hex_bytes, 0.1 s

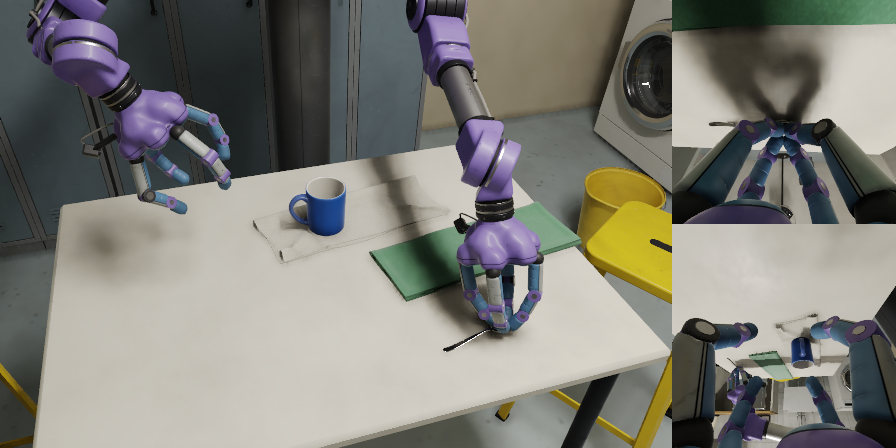R -230 582 842, 49 87 8, 49 -35 80, 104, tips 0 -62 178, 62 0 179, 0 62 179, -62 0 179. L 289 742 665, 17 90 -40, 41 31 86, 4, tips 0 12 178, 12 1 179, 2 -11 179, -11 -1 179. Camera 769, 1 63 78, 100 -1 0

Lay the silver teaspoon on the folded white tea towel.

80080080080080080076F8008008008008008008008008008008008007FD8627E5800800800FFF800800800800800800800800800800800800
